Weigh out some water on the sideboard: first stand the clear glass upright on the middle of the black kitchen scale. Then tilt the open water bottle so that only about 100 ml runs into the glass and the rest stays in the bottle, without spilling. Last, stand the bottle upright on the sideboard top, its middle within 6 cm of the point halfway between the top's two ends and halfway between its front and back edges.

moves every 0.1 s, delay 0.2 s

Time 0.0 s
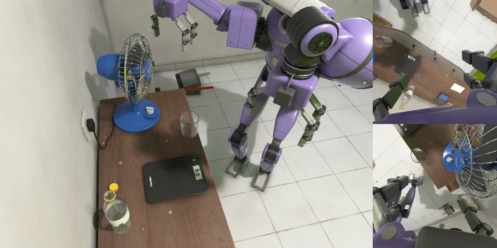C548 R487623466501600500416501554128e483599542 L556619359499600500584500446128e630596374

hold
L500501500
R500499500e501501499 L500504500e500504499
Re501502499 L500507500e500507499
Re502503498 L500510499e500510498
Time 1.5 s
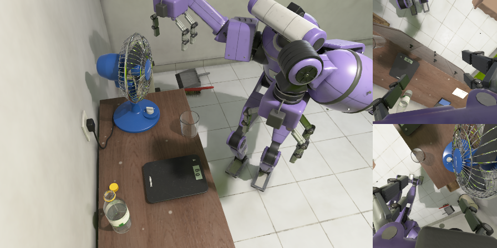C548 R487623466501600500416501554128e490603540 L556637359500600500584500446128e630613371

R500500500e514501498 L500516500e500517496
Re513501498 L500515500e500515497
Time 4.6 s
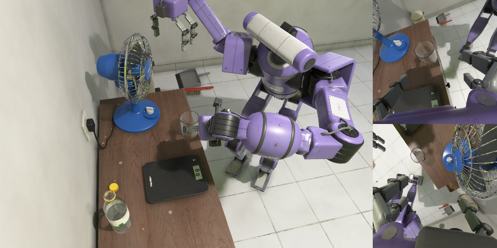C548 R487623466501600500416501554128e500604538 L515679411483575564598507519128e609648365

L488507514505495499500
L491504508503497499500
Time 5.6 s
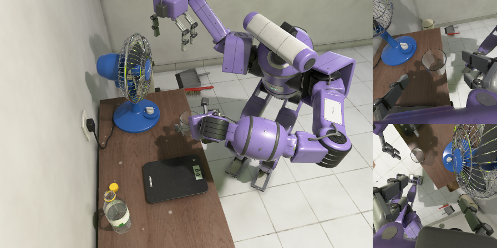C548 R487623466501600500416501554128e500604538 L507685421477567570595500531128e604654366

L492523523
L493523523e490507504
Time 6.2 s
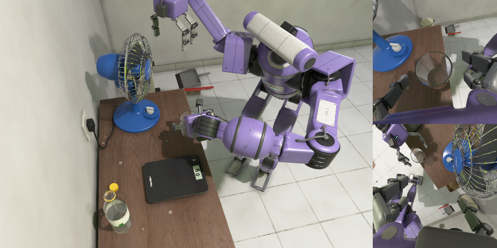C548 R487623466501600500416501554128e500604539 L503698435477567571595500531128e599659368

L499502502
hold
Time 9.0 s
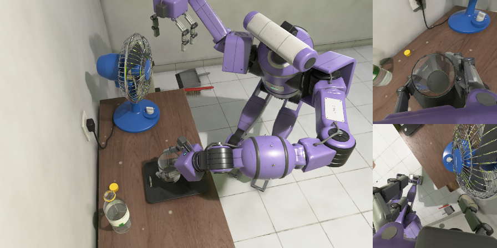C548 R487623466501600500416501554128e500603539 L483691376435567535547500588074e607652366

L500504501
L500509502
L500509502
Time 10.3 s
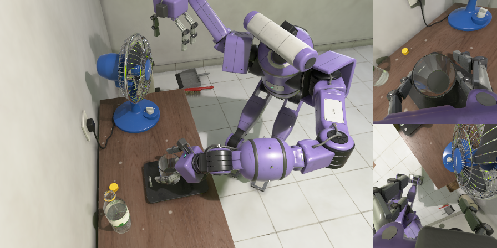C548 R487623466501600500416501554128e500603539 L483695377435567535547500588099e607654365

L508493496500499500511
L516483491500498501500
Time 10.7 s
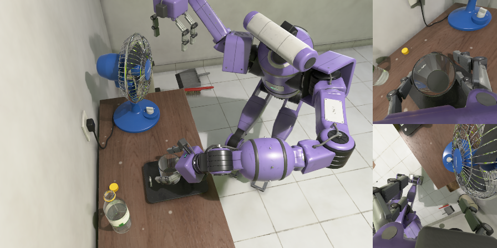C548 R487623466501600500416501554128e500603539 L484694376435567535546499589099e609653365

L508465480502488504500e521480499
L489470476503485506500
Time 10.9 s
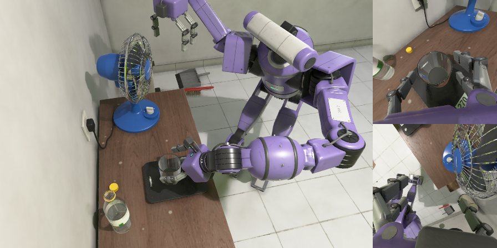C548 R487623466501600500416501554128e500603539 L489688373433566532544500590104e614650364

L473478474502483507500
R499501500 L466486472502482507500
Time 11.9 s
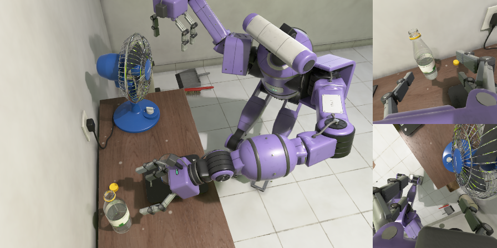C548 R487623466501600500416501554128e501604538 L466679341411545489487499599110e602644369

L494503493499497502500
hold
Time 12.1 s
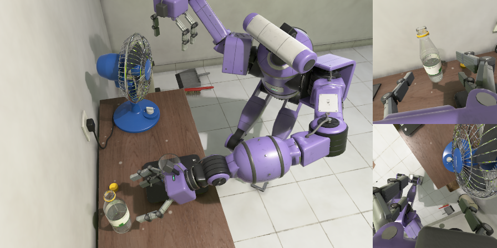C548 R487623466501600500416501554128e501604538 L464680338411542485483499599110e601644369

L500500499
hold
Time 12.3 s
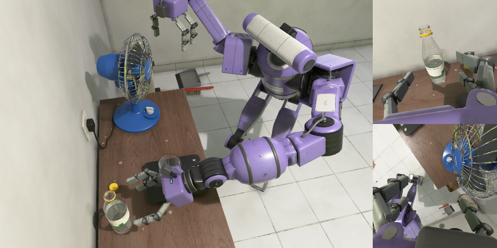C548 R487623466501600500416501554128e501604538 L463681337410540482481500598110e599644370

hold
hold
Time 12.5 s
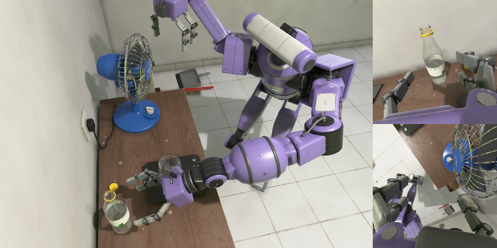C548 R487623466501600500416501554128e501604538 L463681336410540482480500598110e599644370

hold
L492504498
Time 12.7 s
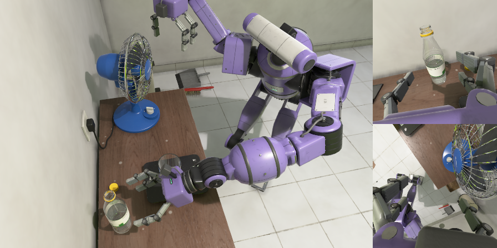C548 R487623466501600500416501554128e501604538 L463681336410540482480500598110e599644370

L482508496
L474513495
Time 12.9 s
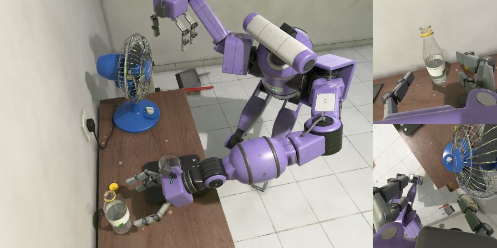C548 R487623466501600500416501554128e501604538 L463681336410540482480500598110e599644370

L471512494
L473511495
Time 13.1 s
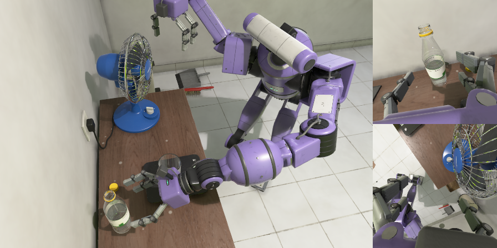C548 R487623466501600500416501554128e501604538 L459683336410540482480500598110e595649371

L477509495500499501479
L483507495
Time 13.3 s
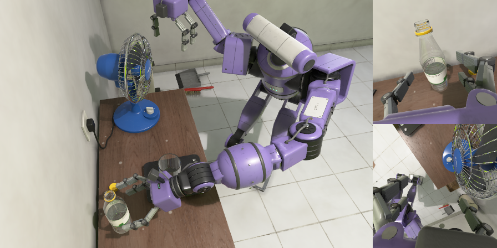C548 R487623466501600500416501554128e501604538 L453685334410541482481500598110e587656374

L488505497
L494502498
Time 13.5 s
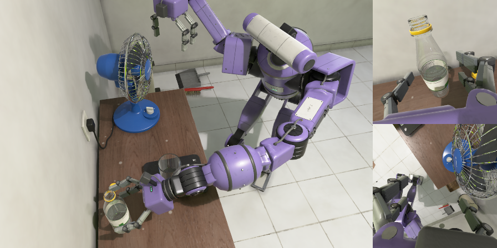C548 R487623466501600500416501554128e501604538 L447688333410540482481499598110e578663381

hold
hold
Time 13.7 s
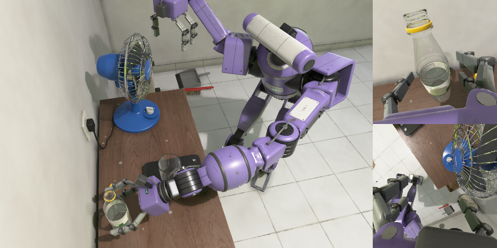C548 R487623466501600500416501554128e501604538 L445689333410540482480499598107e576663383

L500500500500500500460
L500500500500500500460
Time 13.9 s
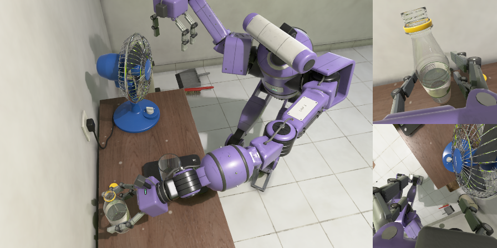C548 R487623466501600500416501554128e501604538 L444689333410540482480500598089e575664383

L500500500500500500460
L500500500500500500475
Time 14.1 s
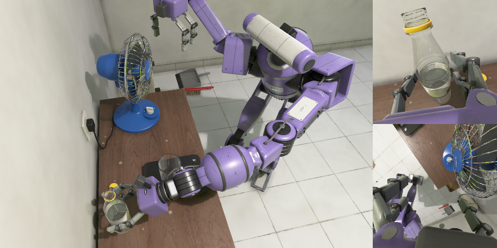C548 R487623466501600500416501554128e501604538 L444689333410540482480500598074e575664383

L500500500
hold
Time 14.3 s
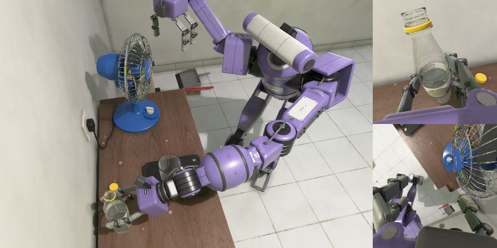C548 R487623466501600500416501554128e501604538 L444689333410540482480500598059e575664383

hold
hold
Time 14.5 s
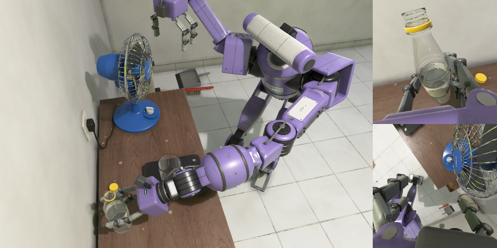C548 R487623466501600500416501554128e501604538 L444689333410540482480499598058e575664383

hold
L502490505503501500500
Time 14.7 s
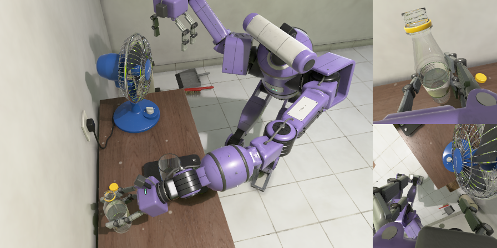C548 R487623466501600500416501554128e501604538 L444689333410540482480499598058e575664383

L504480513507502500500
L509471525511503501500
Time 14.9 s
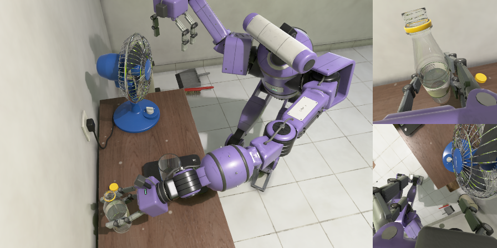C548 R487623466501600500416501554128e501604538 L445689333410540482480499598058e576663383

L514471536515504501500
L517473542518504501500
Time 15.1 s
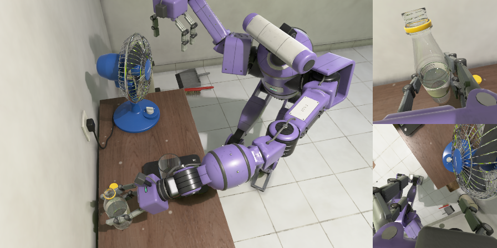C548 R487623466501600500416501554128e501604538 L445685335410541485481494598058e577661381

L517477546519505501500
L517480549519505501500
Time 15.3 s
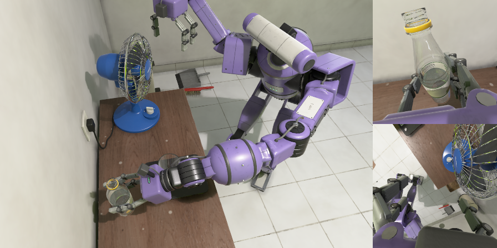C548 R487623466501600500416501554128e501604538 L449678345409541494484480597058e587653375

L519481550519506500500
L521485550519506500500
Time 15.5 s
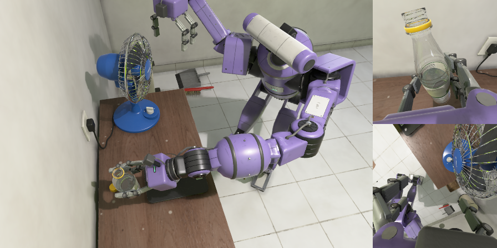C548 R487623466501600500416501554128e500604538 L452674352409541500487470594058e590651373

L523488549519506500500
L525494548519506499500
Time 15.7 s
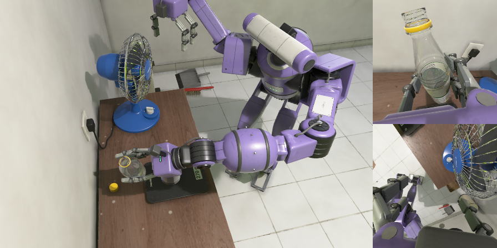C548 R487623466501600500416501554128e500604538 L456670363409540509490457590058e596648371

L528499546519506499500e524502491
L532506544518507499500
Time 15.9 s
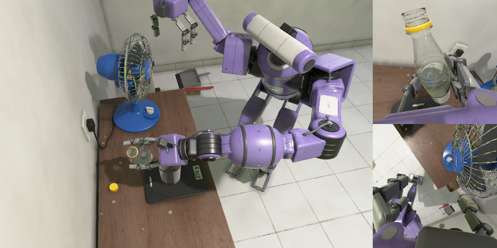C548 R487623466501600500416501554128e500604538 L461668373409538518493445583058e601647368

L535511540517507499500
L536520536518507498500
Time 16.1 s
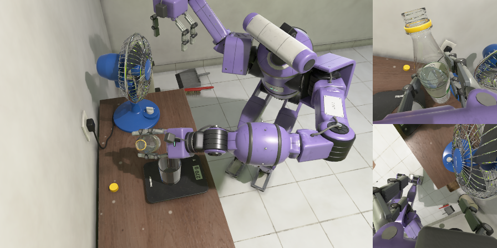C548 R487623466501600500416501554128e500604539 L467668383411536527496433575058e607646367

L534521531519506498500
L528521525518505497500
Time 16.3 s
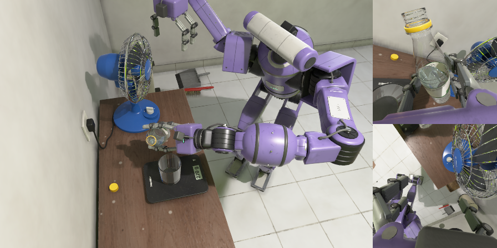C548 R487623467501600500416501554128e500603539 L474671392412533535498425566058e613650364

L520519520516504497500
L512516512514503497500
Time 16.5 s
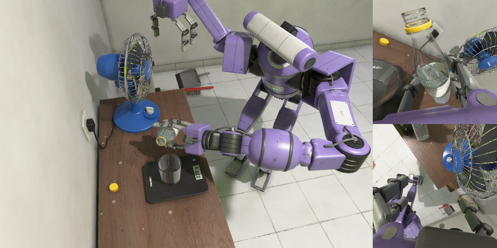C548 R487623466501600500416501554128e500604539 L482676399415529543499416555058e619657362

L507513506512502498500
L504509502509501499500
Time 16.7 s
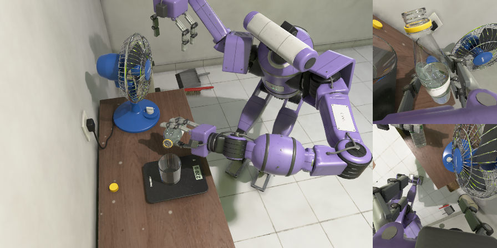C548 R487623466501600500416501554128e500603539 L487680404417525549499410544058e622663361

L502506501507500499500
L500502500
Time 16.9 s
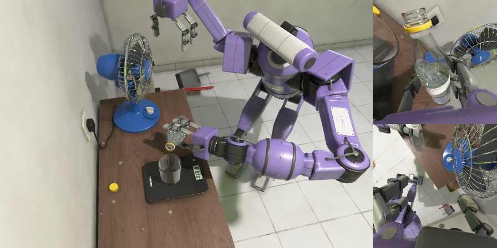C548 R487623466501600500416501554128e500603539 L488683405418522552498407536058e623669361

hold
hold
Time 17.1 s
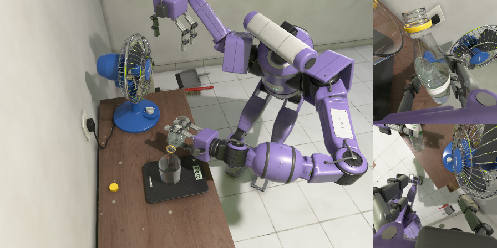C548 R487623466501600500416501554128e500603539 L489685405418520554497405531058e624672362

hold
L500498501503500499500
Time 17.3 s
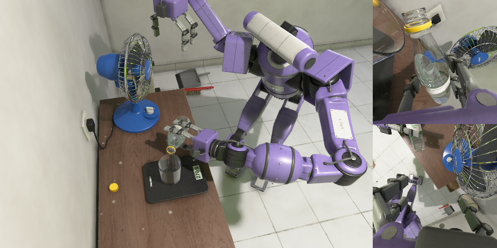C548 R487623466501600500416501554128e500603539 L489685405418520554497405531058e624673362

L500497501505500499500
L500496500506500499500
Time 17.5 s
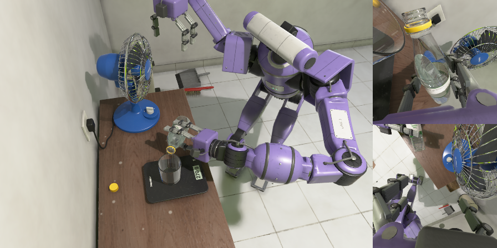C548 R487623466501600500416501554128e500603539 L489685405418520554497405530058e623673362

L500496500506500499500
L501496501506500499500
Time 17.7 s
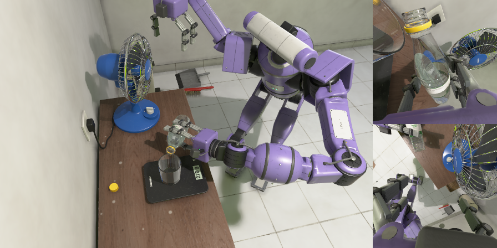C548 R487623466501600500416501554128e500603539 L489685405418519554496404527058e623673362

L501496501506500499500
L500495501506500499500
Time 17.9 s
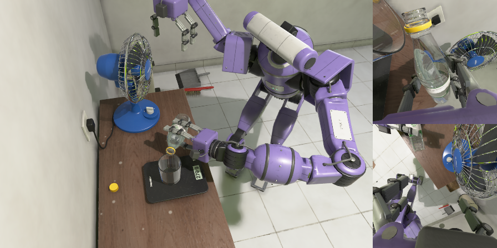C548 R487623466501600500416501554128e500603539 L489684405418517555495403522058e624675362

L500494501506500499500
L500494500506500499500
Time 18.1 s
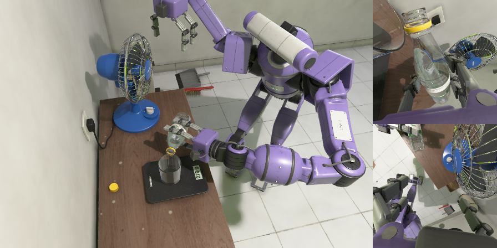C548 R487623466501600500416501554128e500603539 L489683405418515556495402519058e624675362

L500494499505500499500
L500495499505500499500
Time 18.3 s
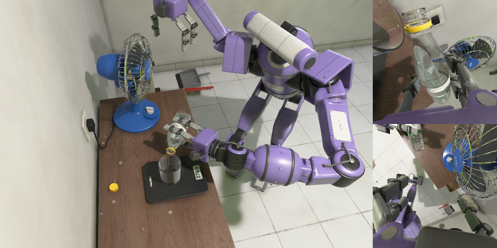C548 R487623466501600500416501554128e500603539 L489682406418513556494401514058e624676362

L500496500504500499500
L500497501503500499500
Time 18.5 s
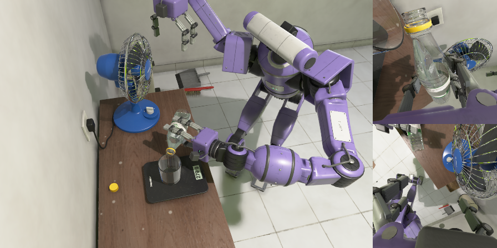C548 R487623466501600500416501554128e500603539 L489681406419512557493401510058e623677362

L500497501
L500497500502500500500
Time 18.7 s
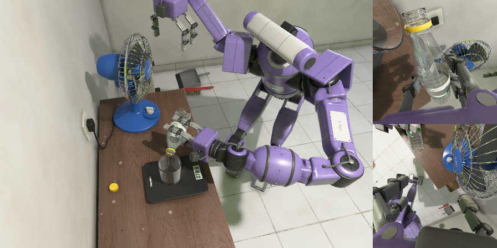C548 R487623466501600500416501554128e500603539 L489680405419511557492401507058e623677362

hold
L500499500501500500500
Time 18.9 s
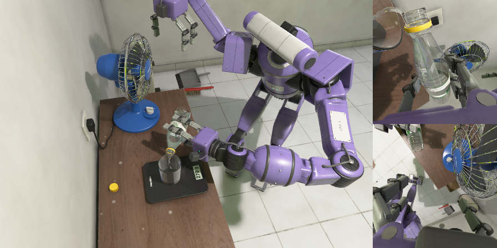C548 R487623466501600500416501554128e500603539 L489679406419510557492401506058e623677362

L500498500501500500500
L500497500502500499500
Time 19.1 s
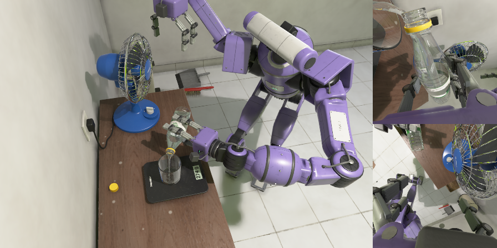C548 R487623466501600500416501554128e500603539 L489679406419509558492400504058e623677362

hold
L500498500501500500500
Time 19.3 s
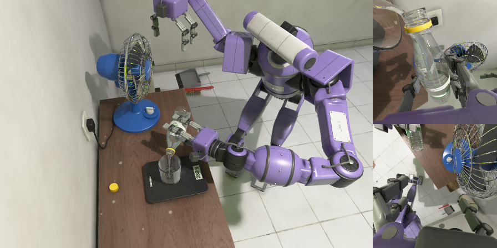C548 R487623466501600500416501554128e500603539 L489679406419509558492400504058e623677362

L501499500501500500500
L501498500502500500500
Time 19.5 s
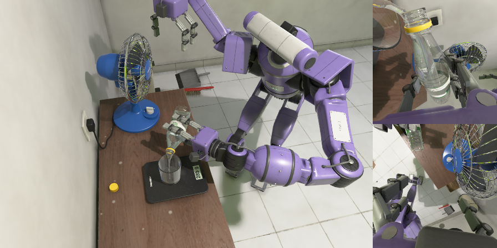C548 R487623466501600500416501554128e500603539 L489679406419509558491400503058e623677362

L500497500
L500498500501500500500
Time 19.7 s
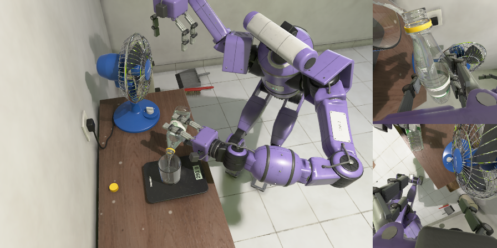C548 R487623466501600500416501554128e500603539 L489679406419508558491400502058e623677362

L500499500501500499500
L500499500
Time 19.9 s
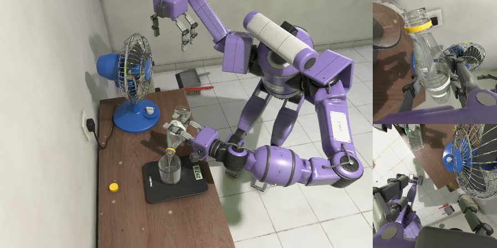C548 R487623466501600500416501554128e500603539 L489678405419508558491400501058e623678362

hold
hold
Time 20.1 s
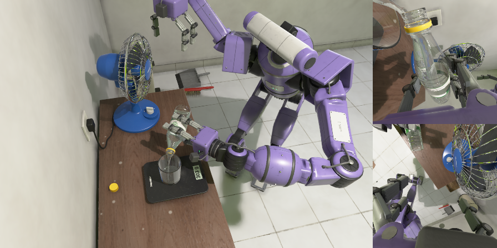C548 R487623466501600500416501554128e500603539 L489678405419508558491400500058e623677362

hold
hold
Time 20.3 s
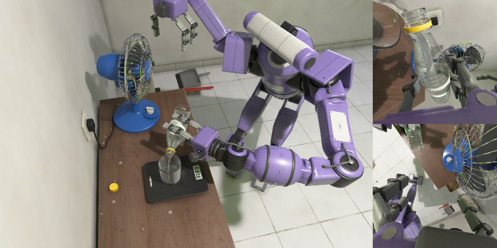C548 R487623466501600500416501554128e500603539 L489678405419508558490400500058e623677362

hold
hold
